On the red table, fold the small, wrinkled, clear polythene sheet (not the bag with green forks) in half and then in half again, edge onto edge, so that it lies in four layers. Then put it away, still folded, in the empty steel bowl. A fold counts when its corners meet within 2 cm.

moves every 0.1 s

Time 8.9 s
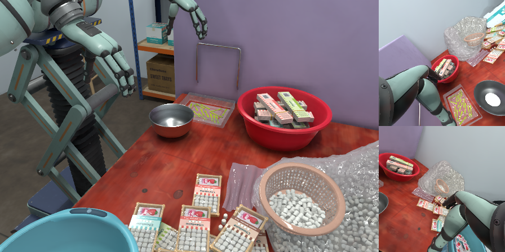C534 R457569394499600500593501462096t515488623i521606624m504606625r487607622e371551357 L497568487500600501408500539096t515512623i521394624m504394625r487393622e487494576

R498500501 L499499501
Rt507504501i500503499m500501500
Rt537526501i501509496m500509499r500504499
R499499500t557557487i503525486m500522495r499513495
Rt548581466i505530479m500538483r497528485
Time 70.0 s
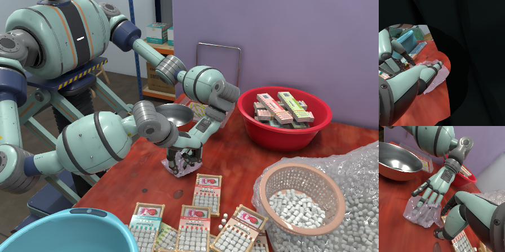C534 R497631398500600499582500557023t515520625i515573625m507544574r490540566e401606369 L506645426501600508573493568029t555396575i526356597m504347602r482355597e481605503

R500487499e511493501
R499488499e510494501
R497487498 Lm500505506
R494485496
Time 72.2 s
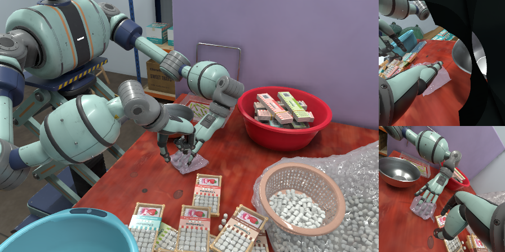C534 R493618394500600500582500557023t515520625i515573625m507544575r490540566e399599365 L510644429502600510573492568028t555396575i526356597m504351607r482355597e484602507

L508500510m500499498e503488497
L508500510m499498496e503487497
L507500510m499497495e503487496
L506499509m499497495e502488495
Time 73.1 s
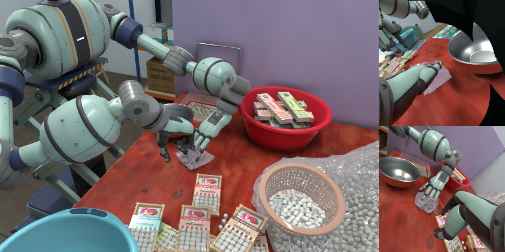C534 R493618394500600499582500557023t515520625i515573625m507544575r490540566e399599365 L515644434503599510573491568029t555396575i526356597m504348602r482355597e488599510

Lm500499500
hold
L498498501m500499499
hold
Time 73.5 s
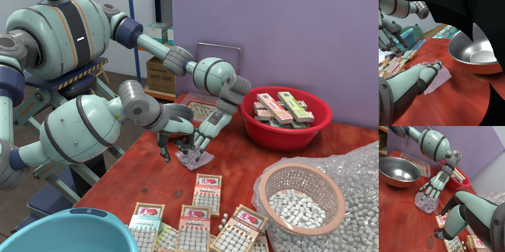C534 R493618394500600499582500557023t515520625i515573625m507544575r490540566e399599365 L515644433503599510573491568029t555396575i526356597m504347602r482355597e488599510

hold
hold
L497501502
L497503502
L497504502e499491492
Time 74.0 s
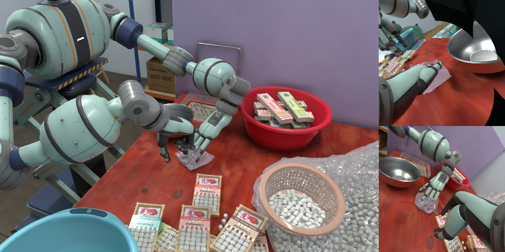C534 R493618394500600499582500557023t515520625i515573625m507544575r490540566e399599365 L515645433502599510573491568030t555396575i526356597m504346601r482355597e487599510

L498503502e499490492
Le498492491
hold
L497500501m499503503
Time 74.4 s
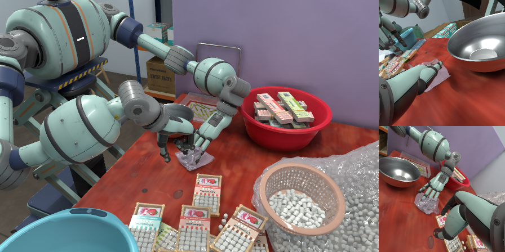C534 R493618394500600499582500557023t515520625i515573625m507544575r490540566e399599365 L515645434502600510573492568030t555396575i526356597m505345599r482355597e488598510

Lm499503504
L497500502
Lm499504505
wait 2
L498501502m499505505
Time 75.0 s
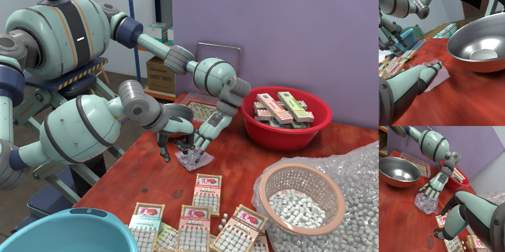C534 R493618394500600499582500557023t515520625i515573625m507544575r490540566e399599365 L515645433502600509573492568030t555396575i526356597m505345600r482355597e488598510

L498502502
Lm499505506
hold
Lm499506507
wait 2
Lm499506507
Rt500501500
